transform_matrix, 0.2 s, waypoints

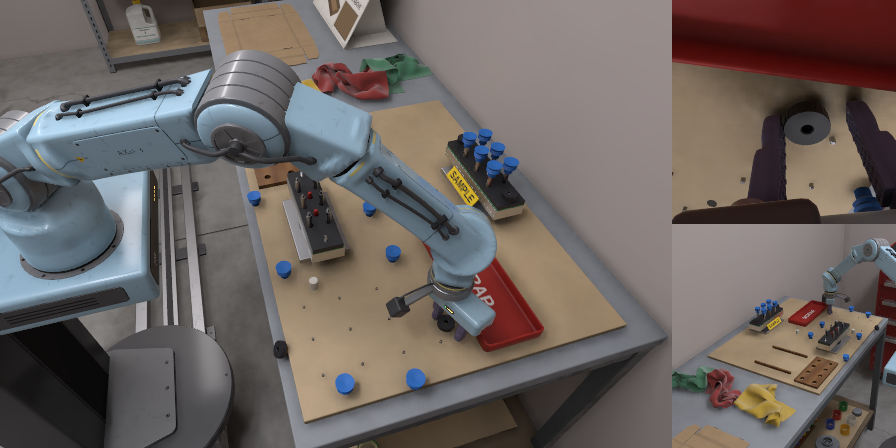R 636 -275 29, 0 0 -100, 36 -93 0, 39. Base. Camera 368 -617 683, 18 66 -73, 96 -27 -2
matrix: 0.932 0.362 -0.002 0.636 0.362 -0.932 0.001 -0.275 -0.001 -0.002 -1.000 0.029; gripper: 0.039
base: 0.000 0.000 0.000

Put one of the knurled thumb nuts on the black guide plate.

matrix: 0.932 0.363 -0.001 0.636 0.363 -0.932 0.001 -0.275 0.000 -0.001 -1.000 0.029; gripper: 0.022
